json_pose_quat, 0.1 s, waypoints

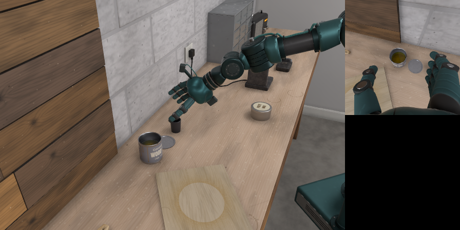R 369 602 213, 34 67 -67, 89 -46 -1, 120, tips 0 -70 144, 35 68 147, 12 68 147, -12 68 147, -35 68 147. Camera -575 913 799, 81 -26 -53, -32 -95 -3
{"arm": {"position": [0.369, 0.602, 0.213], "rotation": [0.216, -0.780, -0.474, -0.347], "gripper": 0.120, "thumb": [0.000, -0.070, 0.144], "index": [0.035, 0.068, 0.147], "middle": [0.012, 0.068, 0.147], "ring": [-0.012, 0.068, 0.147], "little": [-0.035, 0.068, 0.147]}}

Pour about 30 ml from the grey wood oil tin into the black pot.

{"arm": {"position": [0.373, 0.626, 0.190], "rotation": [0.206, -0.786, -0.478, -0.333], "gripper": 0.121, "thumb": [0.000, -0.071, 0.144], "index": [0.035, 0.069, 0.146], "middle": [0.012, 0.069, 0.146], "ring": [-0.012, 0.069, 0.146], "little": [-0.035, 0.069, 0.146]}}
